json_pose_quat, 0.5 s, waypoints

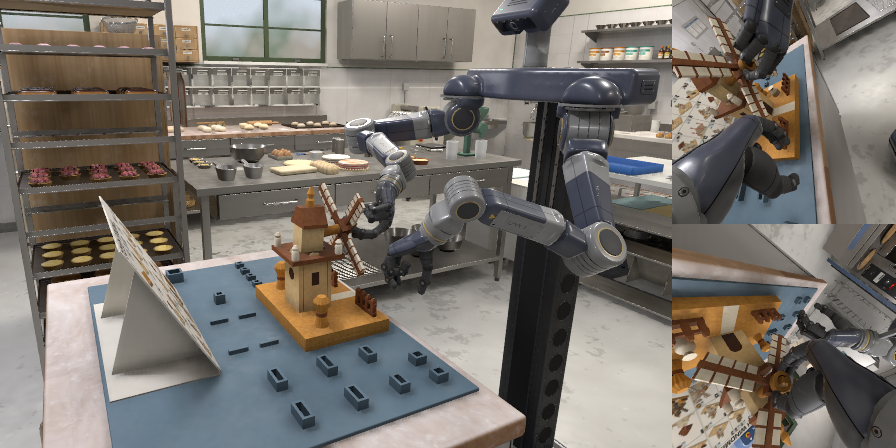R 565 -2 1112, 98 -2 -18, -8 87 -49, 29, tips 15 26 124, 23 70 125, 6 70 124, -10 41 65, -21 39 59. L 524 170 1020, 0 0 -100, -42 91 0, 45, tips 15 -17 124, 24 -76 125, 6 -77 126, -10 -40 66, -21 -39 59. Base. Camera 1132 979 1448, -45 -85 -28, -88 47 1
{"right": {"position": [0.565, -0.002, 1.112], "rotation": [0.615, -0.194, 0.745, -0.172], "gripper": 0.029, "thumb": [0.015, 0.026, 0.124], "index": [0.023, 0.070, 0.125], "middle": [0.006, 0.070, 0.124], "ring": [-0.010, 0.041, 0.065], "little": [-0.021, 0.039, 0.059]}, "left": {"position": [0.524, 0.170, 1.020], "rotation": [0.000, -0.215, 0.977, 0.000], "gripper": 0.045, "thumb": [0.015, -0.017, 0.124], "index": [0.024, -0.076, 0.125], "middle": [0.006, -0.077, 0.126], "ring": [-0.010, -0.040, 0.066], "little": [-0.021, -0.039, 0.059]}, "base": [0.000, 0.000, 0.000]}

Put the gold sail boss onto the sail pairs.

{"right": {"rotation": [0.615, -0.195, 0.744, -0.171], "gripper": 0.010, "thumb": [0.020, 0.064, 0.107], "index": [0.022, 0.051, 0.120], "middle": [0.005, 0.052, 0.118], "ring": [-0.010, 0.040, 0.063], "little": [-0.021, 0.040, 0.057]}, "left": {"index": [0.024, -0.077, 0.125]}}
